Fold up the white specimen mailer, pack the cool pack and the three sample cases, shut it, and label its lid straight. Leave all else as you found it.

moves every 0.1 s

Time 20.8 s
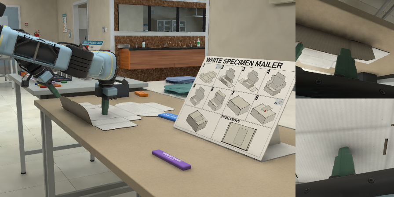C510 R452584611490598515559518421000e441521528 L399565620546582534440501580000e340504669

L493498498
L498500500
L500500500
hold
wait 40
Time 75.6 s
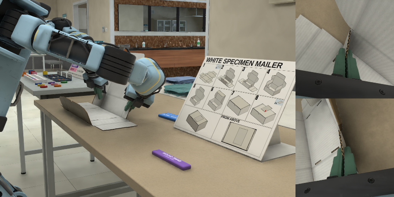C510 R477575593452565559587543523002e477521491 L442571645510588546580520444002e392491673

R497499500494510497500 L495503504494514498500
R496499500495510497500e502487492 L495503504494514498500
R496499499495510497500 L495504504494514498500
R496499500494510498500 L495504505494514498500
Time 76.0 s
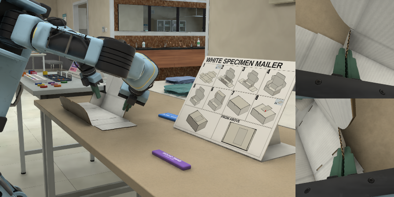C510 R476574593465571561592540506002e477516487 L440571647524591535567510426002e384490681

R497499500494511498500 L496504505494514499500e479498516
R497500500494511498500 L496504505494514499500e479498515
R497499501494511497500 L496505505494514498500e479501514
R496499500494512497500 L497505504495512498500
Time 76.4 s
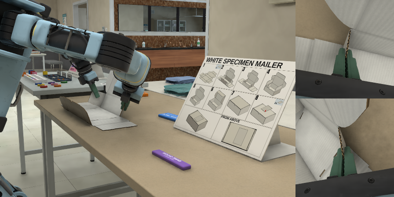C510 R474573593480577561593535486002e478512485 L439571648535592520550500413002e373489689

R496499501493512497500 L497505504496510499500
R497500502493513498500 L497505504497509500500
R496500502493513498500 L497505504497509500500
R495499502493513497500 L497505504497510499500
